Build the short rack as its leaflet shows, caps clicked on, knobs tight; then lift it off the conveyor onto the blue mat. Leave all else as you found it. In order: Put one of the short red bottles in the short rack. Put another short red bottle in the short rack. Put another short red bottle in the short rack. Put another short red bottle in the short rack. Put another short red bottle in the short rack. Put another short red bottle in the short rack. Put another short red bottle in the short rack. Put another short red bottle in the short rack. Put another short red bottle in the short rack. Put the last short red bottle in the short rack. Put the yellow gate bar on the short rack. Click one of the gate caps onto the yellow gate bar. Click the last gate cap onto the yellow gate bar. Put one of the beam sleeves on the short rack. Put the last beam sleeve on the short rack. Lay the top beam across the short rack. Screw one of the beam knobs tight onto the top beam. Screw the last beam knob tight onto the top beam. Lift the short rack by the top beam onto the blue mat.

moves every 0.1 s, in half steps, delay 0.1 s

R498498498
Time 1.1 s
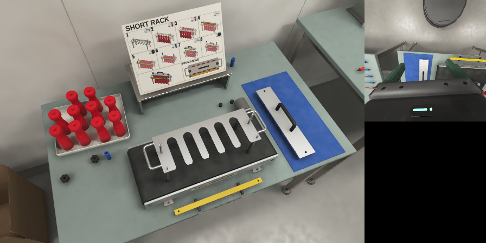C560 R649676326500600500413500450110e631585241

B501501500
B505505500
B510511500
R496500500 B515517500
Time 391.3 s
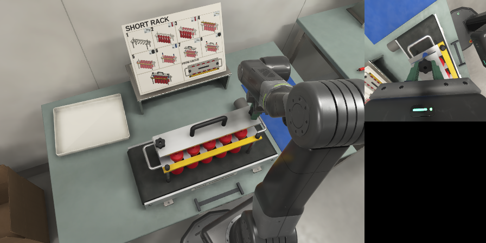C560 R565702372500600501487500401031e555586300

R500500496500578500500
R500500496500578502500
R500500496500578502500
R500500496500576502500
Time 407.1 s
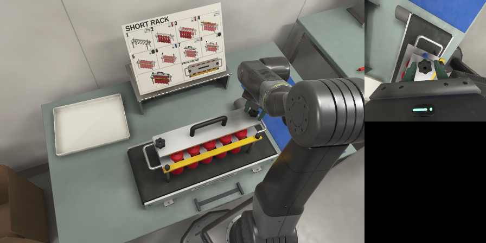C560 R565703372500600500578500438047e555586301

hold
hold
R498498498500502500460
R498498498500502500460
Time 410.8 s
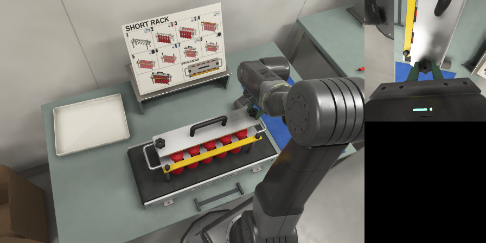C560 R565703372501600500444500583030e555586301

R498496498500558502500
R498496498500542502500
R498496498500524502500
hold
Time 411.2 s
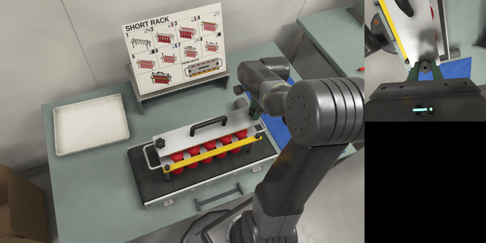C560 R565703372500600500485500599030e555586301

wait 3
R496496498
R496494498
hold
hold
R498494498500506502500
R498494496500514502500
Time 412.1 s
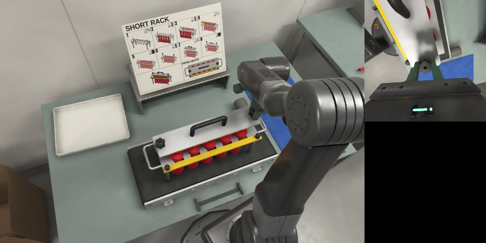C560 R565703372500600500488500599030e555586301

R498494498500522502500
R498494498500528502500
R498494498500530500500
R498494498500530500500
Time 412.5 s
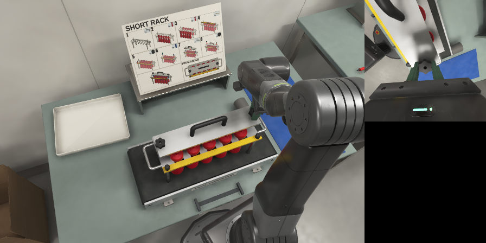C560 R565703372500600500502500600030e555586301

R498494498500532500500
R496494496500532500500
R496494496500526500500
R496494496500520500500
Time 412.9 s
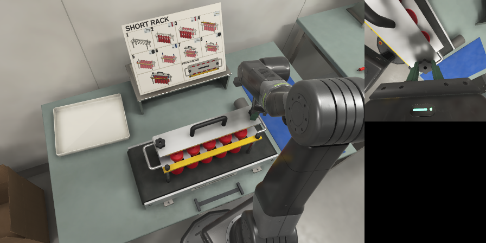C560 R565703372500600500523500597030e555586301

hold
hold
R496494498500512500500
R496494498500518502500
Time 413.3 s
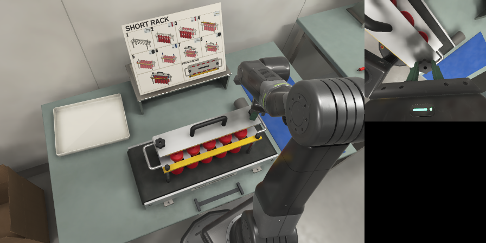C560 R565703372500600500529500596030e555586301

R496494498500526502500
R496494498500532500500
R496496498500528500500
R496496498500522502500
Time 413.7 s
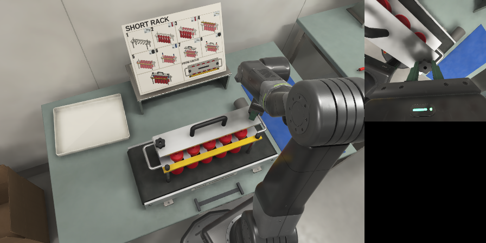C560 R565703372500600500543500590031e555586301

R496496498500516502500
hold
hold
R494496499500506502516
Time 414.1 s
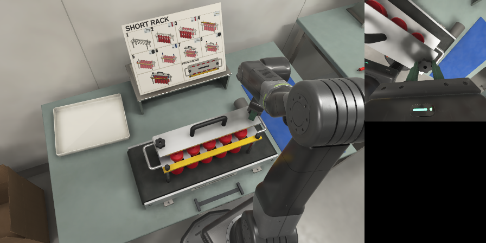C560 R565703372500600500550500587032e555586301

hold
hold
hold
R498498498500502500500
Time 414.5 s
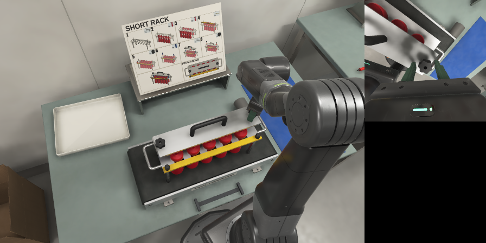C560 R565703372500600500551500586048e555586301

hold
R500500496
hold
hold
hold
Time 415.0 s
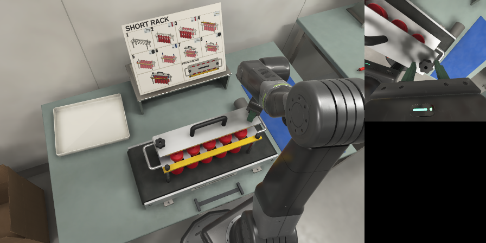C560 R565703372500600500552500585048e555586300

hold
hold
R500502500
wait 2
R500498498
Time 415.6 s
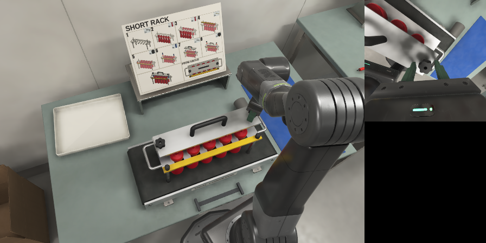C560 R565703372500600500552500585048e555586301

hold
R500498498
R500488498
R500476498
R500462498
R498450498
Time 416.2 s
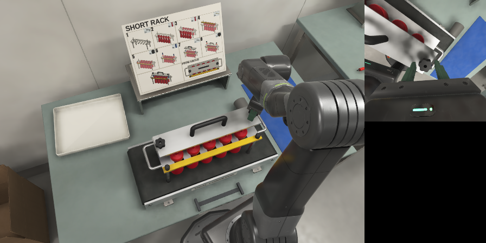C560 R565701372500600500552500586048e556585299

R498446498
R500446496
R500454496
R498464498
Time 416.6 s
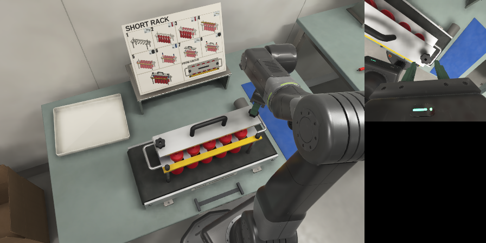C560 R565689372500600500552500586048e556584292

R498474500
R500482500
R500490500
hold
